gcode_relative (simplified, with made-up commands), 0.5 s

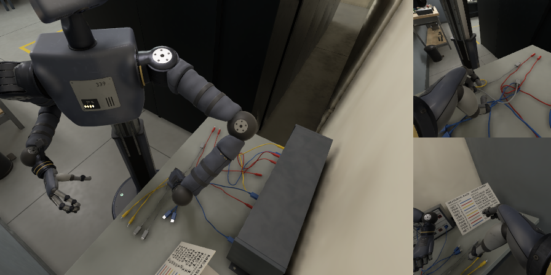R 315 -116 242, 22 86 -46, 97 -14 20, 96, tips 15 -12 123, 21 106 124, 4 106 125, -13 107 122, -28 104 102. L 256 258 98, -29 43 -85, 83 56 0, 15, tips 17 -26 106, 17 -68 108, 7 -44 74, -10 -40 66, -21 -39 60. Base. Camera 749 209 979, -62 16 -77, 22 98 3

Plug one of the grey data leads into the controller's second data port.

T2 G91 G1 X-39.8 Y52.3 Z-16.2 A-6.4 B-4.6 C20.6 S15.4
